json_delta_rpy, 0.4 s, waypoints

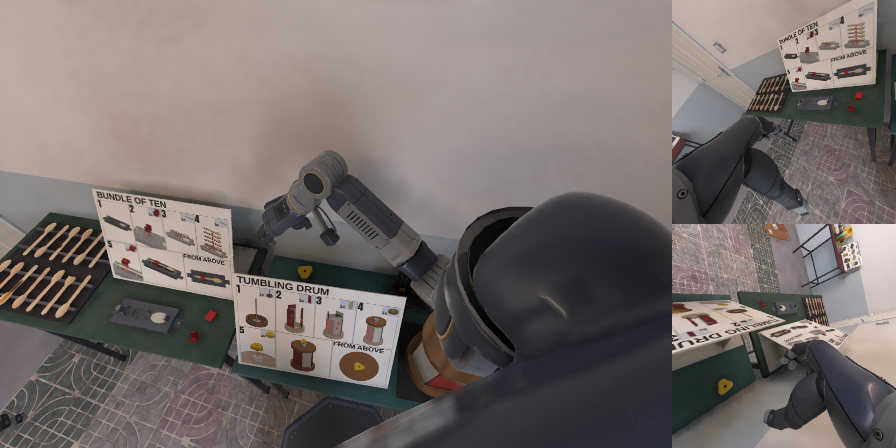R 489 -176 329, 28 -26 -93, 28 94 -18, 73, tips 15 3 124, 24 91 125, 6 91 125, -10 40 66, -21 39 60. L 342 359 344, 0 0 -100, -100 -1 0, 96, tips 15 12 123, 21 -106 124, 4 -106 125, -13 -107 122, -28 -104 102. Base. Camera 95 -42 886, 50 -34 -79, -56 -83 0

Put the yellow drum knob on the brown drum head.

{"right": {"position": {"x": 33.4, "y": -29.6, "z": -21.0}, "thumb": {"thumb_x": -0.1, "thumb_y": 0.0, "thumb_z": 0.0}, "middle": {"middle_x": 0.0, "middle_y": -0.2, "middle_z": 0.0}, "ring": {"ring_x": 0.0, "ring_y": 0.4, "ring_z": 0.2}, "little": {"little_x": 0.4, "little_y": 0.2, "little_z": -0.5}}, "left": {"position": {"x": -0.3, "y": -0.2, "z": 0.1}}, "base": {"forward": 0.1, "left": 0.2, "turn_left": 0.0}}
